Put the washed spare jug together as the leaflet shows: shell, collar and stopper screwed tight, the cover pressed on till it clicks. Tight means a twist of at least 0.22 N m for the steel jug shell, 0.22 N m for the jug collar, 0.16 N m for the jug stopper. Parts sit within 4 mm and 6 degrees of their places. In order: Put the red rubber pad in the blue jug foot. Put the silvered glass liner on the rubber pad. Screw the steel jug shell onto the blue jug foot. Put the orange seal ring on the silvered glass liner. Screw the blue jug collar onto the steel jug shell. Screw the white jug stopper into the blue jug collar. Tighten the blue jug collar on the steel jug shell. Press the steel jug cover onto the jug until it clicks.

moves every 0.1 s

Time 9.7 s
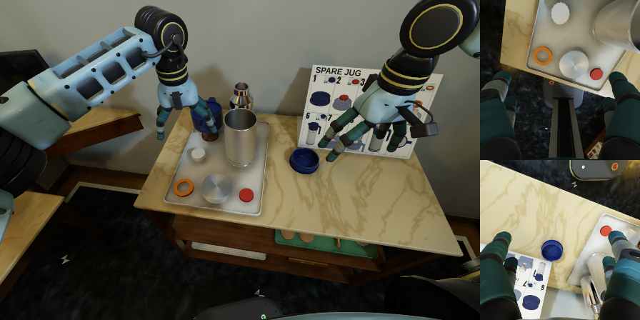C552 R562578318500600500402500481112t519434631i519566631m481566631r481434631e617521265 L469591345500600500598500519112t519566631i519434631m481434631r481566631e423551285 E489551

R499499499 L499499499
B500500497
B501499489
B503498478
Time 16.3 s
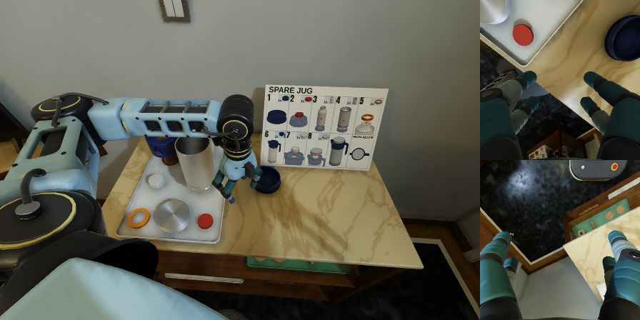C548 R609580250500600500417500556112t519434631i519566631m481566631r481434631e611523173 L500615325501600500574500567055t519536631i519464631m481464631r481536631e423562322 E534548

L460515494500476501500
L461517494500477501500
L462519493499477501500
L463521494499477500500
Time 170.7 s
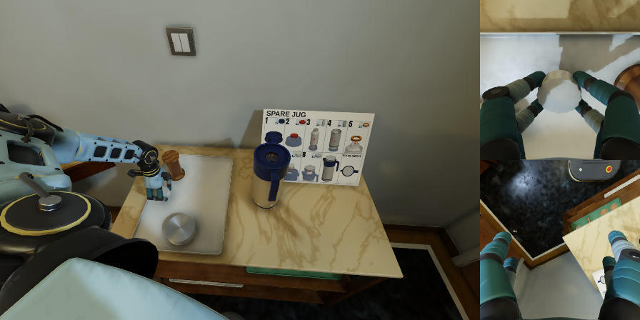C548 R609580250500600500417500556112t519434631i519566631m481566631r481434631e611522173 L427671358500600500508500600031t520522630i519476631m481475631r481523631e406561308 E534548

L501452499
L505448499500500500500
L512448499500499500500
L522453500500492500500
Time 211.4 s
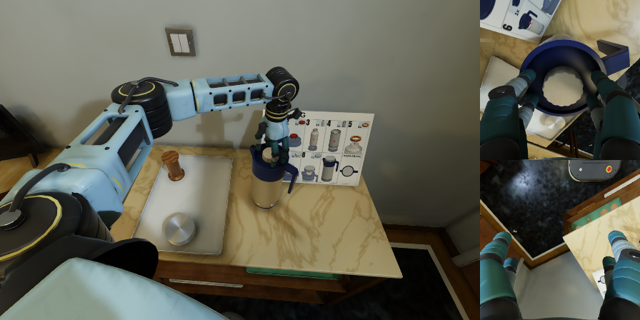C548 R609580249500600500417500556112t519434631i519566631m481566631r481434631e611523172 L526618361499600500549500413068t517546637i519462638m481462638r481545637e456560331 E534548

hold
L499501500
hold
hold
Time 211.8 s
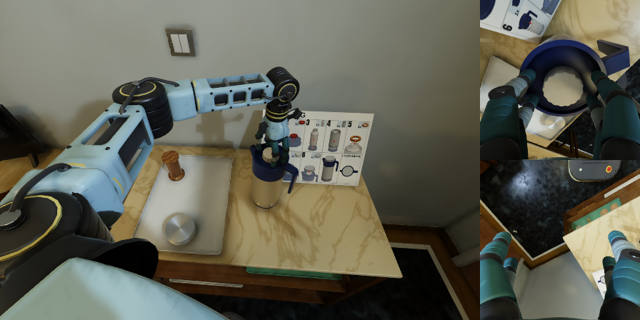C548 R609580250500600500417500556112t519434631i519566631m481566631r481434631e611523172 L526618361499600500549500413068t517546637i519462638m481463638r481545637e456560331 E534548

hold
Lt505522491i500467489m500466488r500527489
L498502499t502511493i500481492m500480492r500513493
Lt502508494i500485493m500484493r500509494
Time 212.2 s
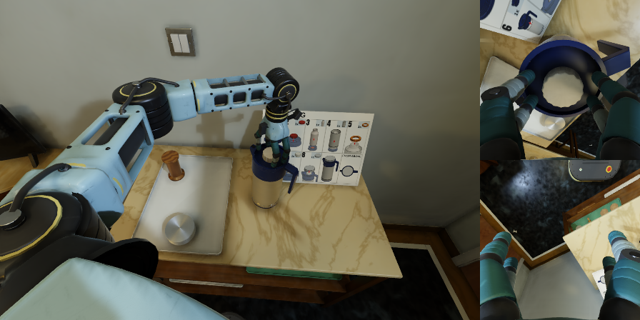C548 R609580250500600500417500556112t519434631i519566631m481566631r481434631e611523172 L526618361499600500549500413069t517546634i519461634m481461634r481545634e456560331 E534548

Lt501501496i500494496m500494496r500502496
Lt501495498i500505498m500504498r500495498
Lt501491499i500503499m500502499r500491499
Lt501489500i500504500m500504500r500491500
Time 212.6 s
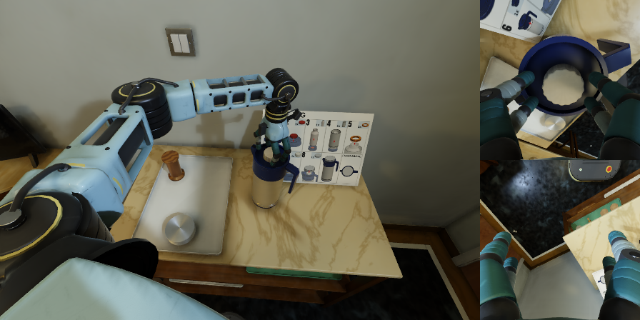C548 R609580250500600500417500556112t519434631i519566631m481566631r481434631e611523172 L526618361500600500549500413061t518540631i519462631m481463631r481539631e455560331 E534548

Lt500495500i500504500m500503500r500495500
Lt500498500m500504500r500497500
Lt500488498i500520496m500520496r500481496
Lt500498500i500501500m500501500r500498500
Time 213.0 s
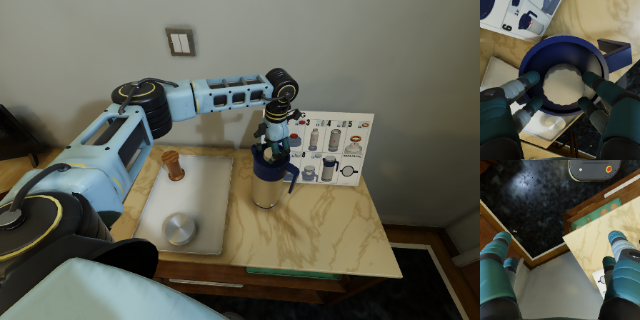C548 R609580250500600500417500556112t519434631i519566631m481566631r481434631e611523172 L526619361500600500549500413043t519531631i519472630m481473630r481528630e455560331 E534548

Lm500497500r500502500
hold
hold
hold
hold
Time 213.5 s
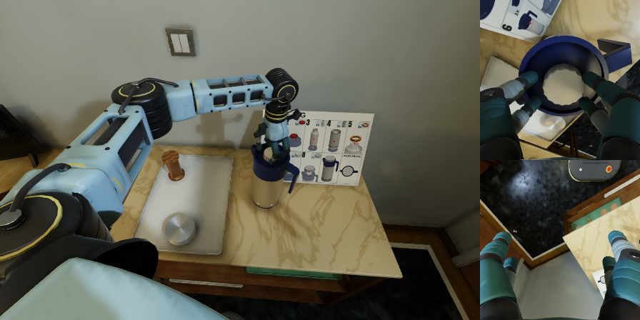C548 R609580250500600500417500556112t519434631i519566631m481566631r481434631e611523172 L526619361500600500549500413052t519534631i519466631m481467631r481534631e455560331 E534548

hold
hold
L499500499
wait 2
L500500499
hold
L500500500
L500500500
hold
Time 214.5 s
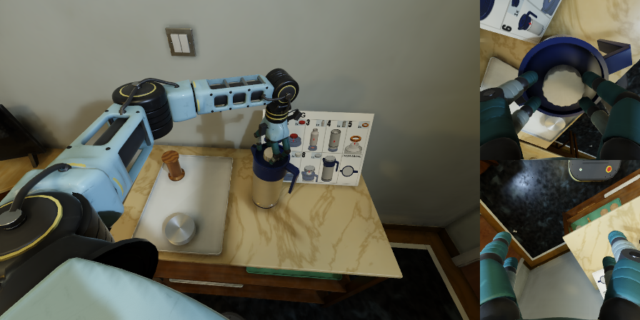C548 R609580250500600500417500556112t519434631i519566631m481566631r481434631e611523172 L526619361500600500549500413052t519534631i519466631m481467631r481534631e456560331 E534548

L500500499
hold
hold
L499501499
hold
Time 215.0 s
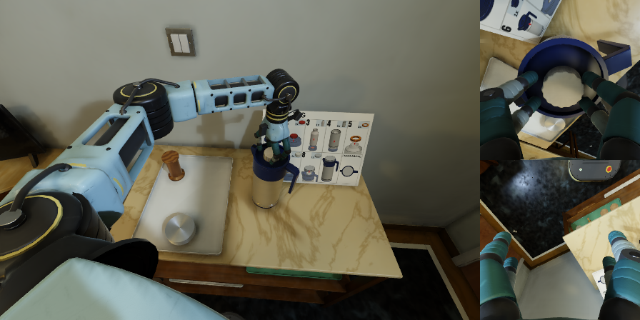C548 R609580250500600500417500556112t519434631i519566631m481566631r481434631e611523172 L526619361500600500549500413052t519534631i519466631m481467631r481534631e456560331 E534548

hold
hold
L500499499
hold
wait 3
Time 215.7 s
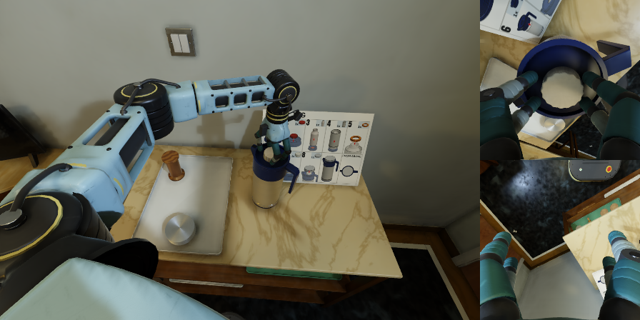C548 R609580250500600500417500556112t519434631i519566631m481566631r481434631e611523172 L527619361500600500549500413052t519534631i519466631m481467631r481534631e456560331 E534548

L500500498t500495500i500505500m500505500r500495500
L501501498
Lt500495500i500505500m500505500r500495500
Lt500495500i500505500m500505500r500495500
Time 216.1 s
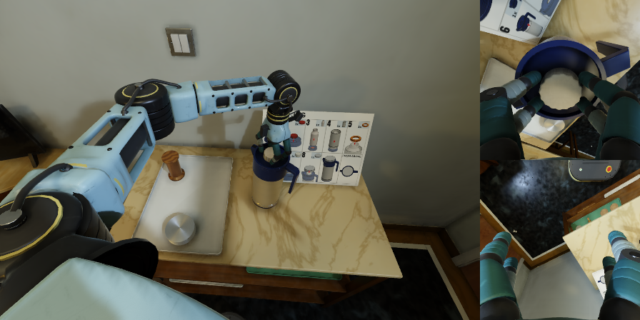C548 R609580250500600500417500556112t519434631i519566631m481566631r481434631e611523172 L527620361500600500549500413043t519529631i519470631m481471631r481529631e457560331 E534548

Lt500495500i500506500m500505500r500495500
L499499499t500495500i500506500m500505500r500495500
Lt500500499i500506500m500505500r500495500
Lt500495499i500507498m500507499r500494499
Lt500485495i500522492m500521492r500479493
Lt500480493i500528488m500528488r500472488
Lm500526489r500473489
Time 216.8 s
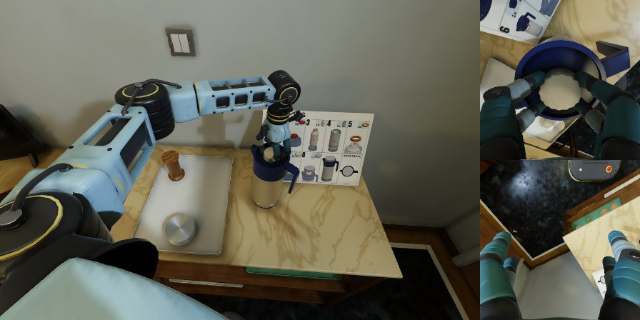C548 R609580249500600500417500556112t519434631i519566631m481566631r481434631e611523172 L527620361500600500549500413031t519524630i519476631m481477631r481523631e457560331 E534548

Lt500480493i500530487m500529487r500470487
L499499499t500478492i500533484m500533484r500468485
Lt499476490i500536481m500536481r500464482
hold
Li500536482m500535482
L499500499500501500500r500465482
L499501499
L499503499500503500500
L499504499500506500500t500482494i500529488m500528488r500472488
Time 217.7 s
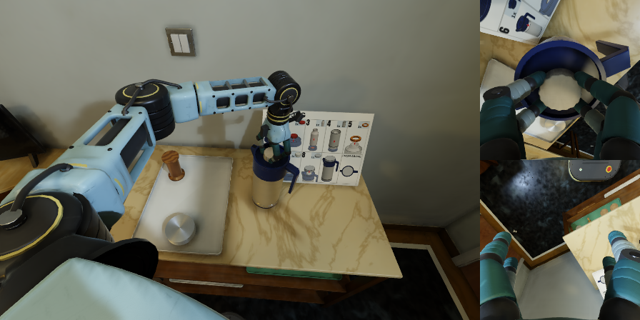C548 R609580250500600500417500556112t519434631i519566631m481566631r481434631e611523172 L527620361499600500548501412031t519523630i519477631m481477631r481523630e457560331 E534548

L499504499500509500500t499481494i500530487m500529487r500471488
L499504499499512500500t499479492i500533484m500532484r500468485
L499504500499514500500t499476491i500537481m500535482r500465482
L498504500500516500500
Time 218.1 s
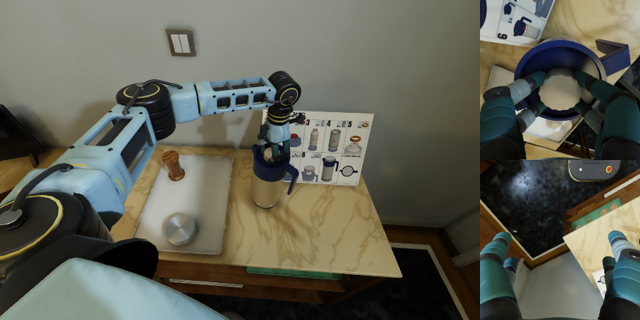C548 R609580250500600500417500556112t519434631i519566631m481566631r481434631e611523173 L528620361499600500537500407031t519523630i519477631m481478630r481523630e457561331 E534548

L498504500500516500500
L498504500500515500500
L498504500499513500500
L499504500499510500500
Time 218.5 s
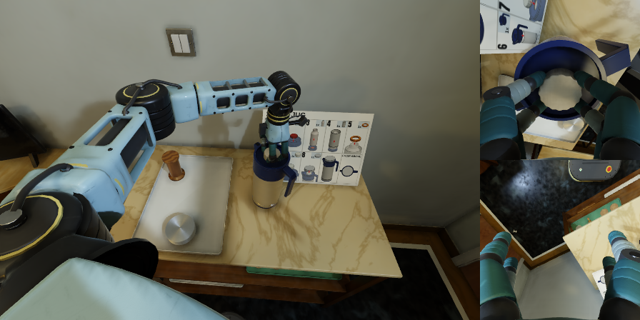C548 R609580250500600500417500556112t519434631i519566631m481566631r481434631e611523173 L527620361500600500522500403030t520523630i519477631m481478630r481523630e457561331 E534548

L499504499500507500500
L499504499500505500500
hold
hold
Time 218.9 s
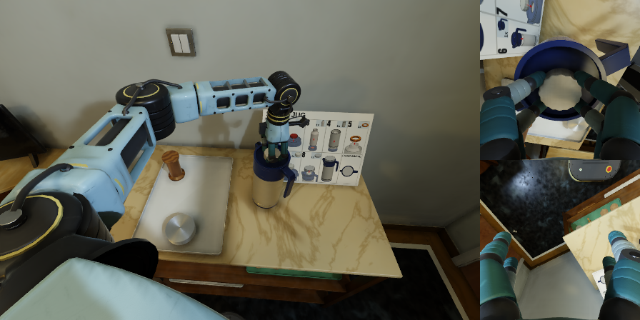C548 R609580250500600500417500556112t519434631i519566631m481566631r481434631e611523173 L528620361500600501517501401030t520523630i519477631m481478630r481523630e457561331 E534548

hold
L498502500t499482494i501529488m501527488r501472488
L498501500t500494498i500510497m500510497r500490497
L498499500t500501500i500499500m500499500r500501500
L499498499t500503500i500497500m500497500r500503500
L499498499t500505500i500495500m500495500r500504500
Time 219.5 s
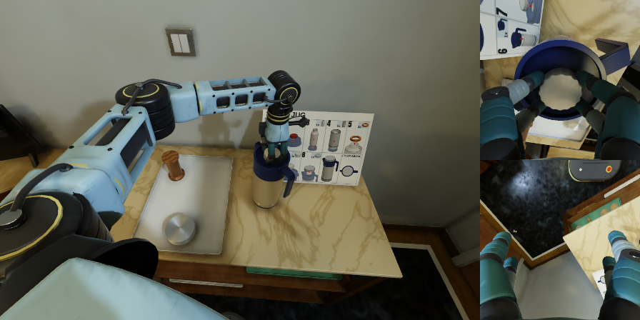C548 R609580250500600500417500556112t519434631i519566631m481566631r481434631e611523173 L527620361500600500516500401035t520525630i519474631m481476630r481526631e457560331 E534548

Lt499508500i500492500m500491500r500508500
L498498499t498508501m500491500r500508500
Lt499504501i500496500m500494500r500505500
hold
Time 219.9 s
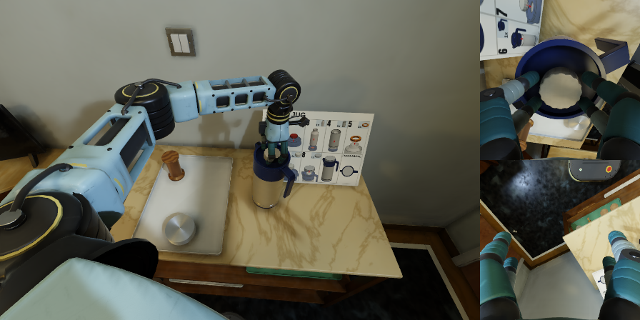C548 R609580250500600500417500556112t519434631i519566631m481566631r481434631e611523172 L527619361500600500516500401050t519534631i519467631m481467630r481533631e457560331 E534548

L499499499
L499498499
L499496500
L499493500
L499490500
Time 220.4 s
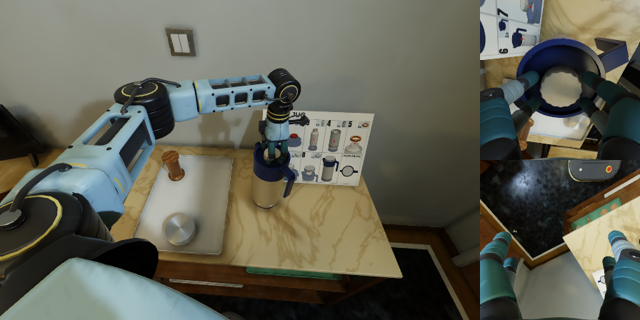C548 R609580250500600500417500556112t519434631i519566631m481566631r481434631e611523172 L527618361500600500515500401050t519533631i519467631m481467630r481533631e457560331 E534548

L499486499
L499483499
L499482499
L499484500
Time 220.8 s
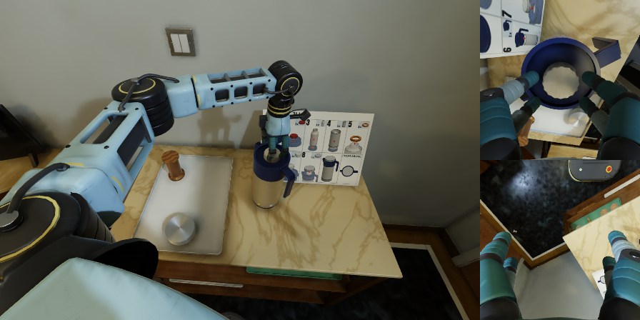C548 R609580250500600500417500556112t519434631i519566631m481566631r481434631e611523172 L527613361500600500515500401050t519533631i519467631m481467630r481533631e456558331 E534548

L499489499
hold
L499498499
hold
hold
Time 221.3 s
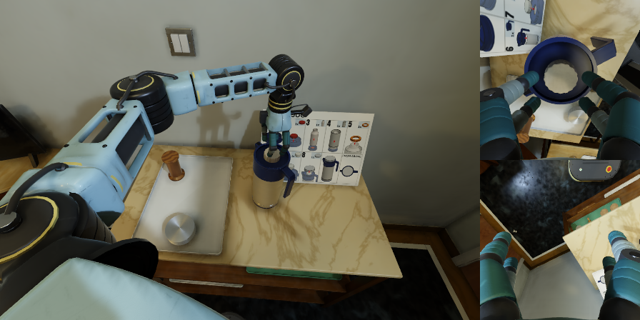C548 R609580250500600500417500556112t519434631i519566631m481566631r481434631e611523172 L527611361500600500515500401050t519533631i519467631m481467630r481533631e456557331 E534548

L494500497500497500500t500512500i500487500m500488500r500512500
L488500494500495500500t500524500i500475500m500476500r500524500
L480500490500491500500t500529500i500469500m500470500r500530500
L472501486500488500500t500525497i500471496m500472497r500529497
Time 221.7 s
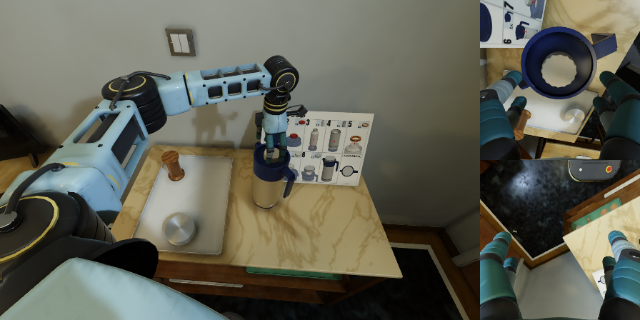C548 R609580249500600500417500556112t519434631i519566631m481566631r481434631e611523172 L523611359500600500522500402102t519560632i519442632m481442631r481558632e453557331 E534548

L464502482500484500500t499517496m500481496r500519496
L457504480500481500500
L453504479499479500500
L451504478499478500500
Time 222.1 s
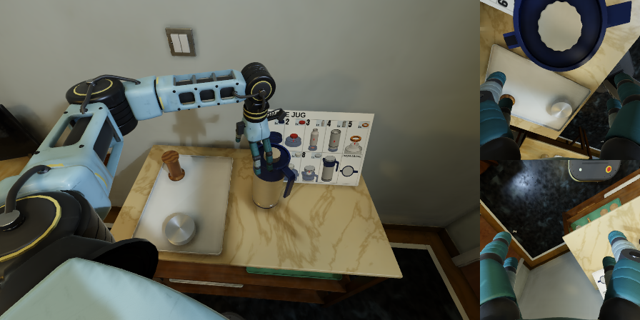C548 R609580250500600500417500556112t519434631i519566631m481566631r481434631e611523172 L510612352500600501543501410112t518572628i519429628m481429628r481571628e439557329 E534548

L451504477499477500500
L451506476499477501500
L453510476499478501500
L455514477499478501500
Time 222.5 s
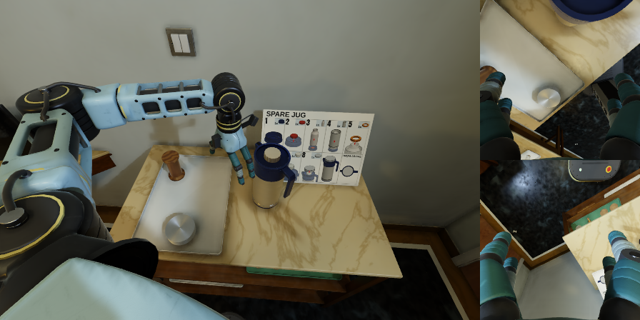C548 R609580250500600500417500556112t519434631i519566631m481566631r481434631e611523172 L494614345500600501565501424112t518572628i519428628m481428628r481572628e423557322 E534548

L458521479499478500500
L460527480499478500500
L462531482499478500500
L462532483499478501500
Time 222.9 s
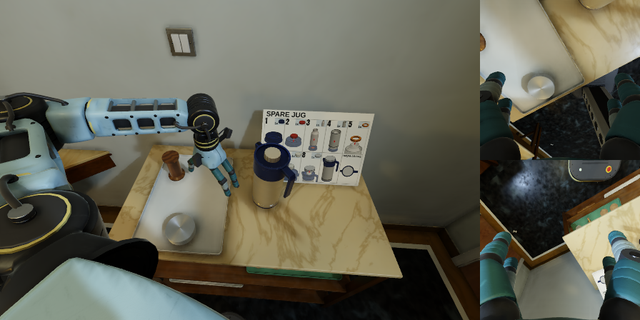C548 R609580250500600500417500556112t519434631i519566631m481566631r481434631e611523173 L481624338500600500582500443112t518572628i519428628m481428628r481572628e411557314 E534548

L463532483499478501500
L464533482500478500500
L464534482500478500500
L465534482500478500500
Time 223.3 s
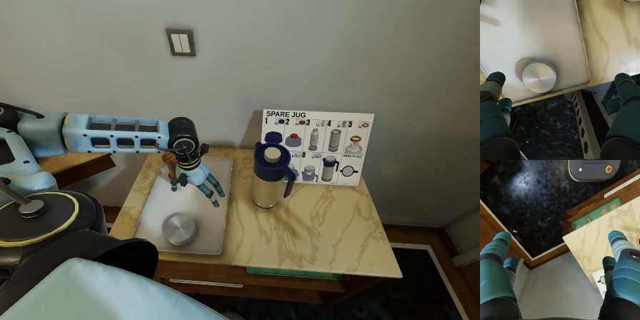C548 R609580250500600500417500556112t519434631i519566631m481566631r481434631e611523173 L469635333500600500594500466112t518572628i519428628m481428628r481572628e403555305 E534548

L465534482500478500500
L465534482500479500500
L465534482500483500500
L466535483500488500500e491497487
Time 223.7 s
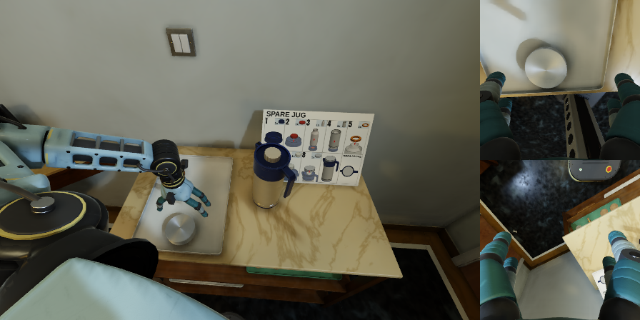C548 R609580250500600500417500556112t519434631i519566631m481566631r481434631e611523173 L458647327500600500599500488112t518572628i519428628m481428628r481572628e399553299 E534548

L470539486500493500500e496501495
L476542489e502506502
L486541493
L493536496
